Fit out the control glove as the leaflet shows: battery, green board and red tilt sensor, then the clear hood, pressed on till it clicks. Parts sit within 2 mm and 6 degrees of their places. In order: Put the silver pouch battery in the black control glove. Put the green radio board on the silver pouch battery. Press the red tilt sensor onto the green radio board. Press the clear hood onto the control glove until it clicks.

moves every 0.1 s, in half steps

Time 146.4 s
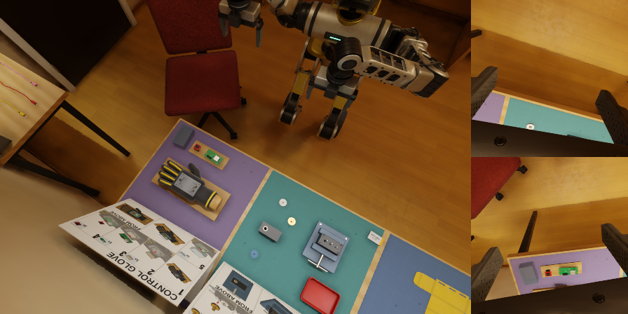C569 R494665416500600501590500456110e495640481 L561687367500600500590500456110e625664368

hold
B505500497
B518500490
B534499480
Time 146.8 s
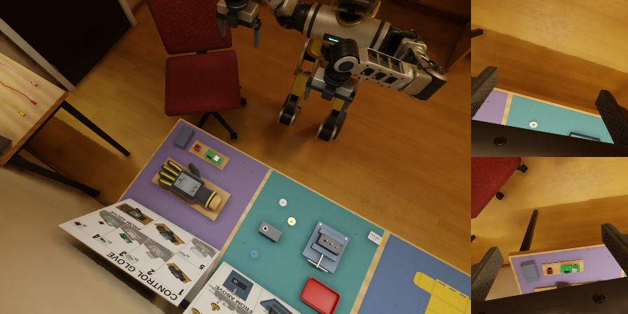C569 R491664414500600500589500454110e494640480 L557687363500600500589500455110e623664365

B546499473
B552499470
B549499471
B540499477
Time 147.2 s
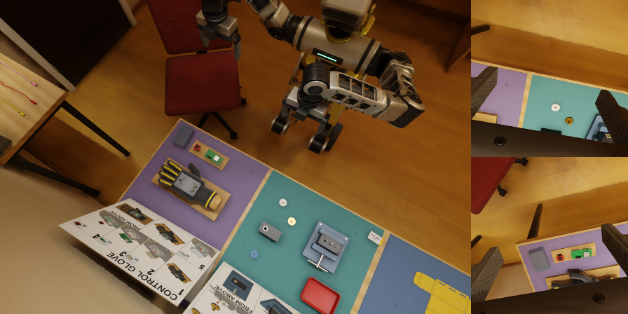C569 R476665404500600501585500447110e486640470 L537687348500600500585500447110e604664345

B525499485
B511500495
B511500501
B524500504
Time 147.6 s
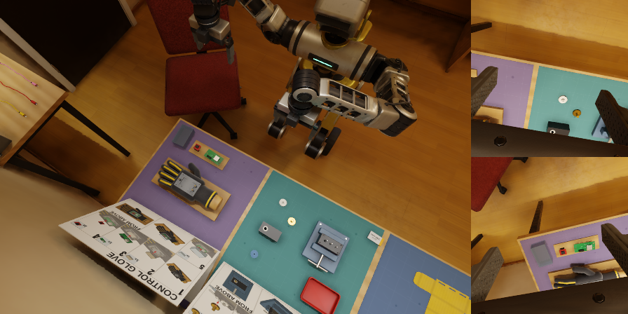C569 R472664400500600500584500445110e482640465 L532686343500600500584500446110e597664338

B541500505
B551500506
B554500506
B551500505
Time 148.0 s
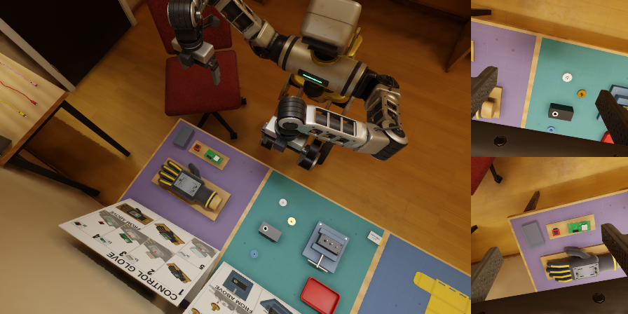C569 R461665379500600501585500447110e471640447 L522687324500600500585500447110e588664321

B541501504
B526501503
B510500502
hold
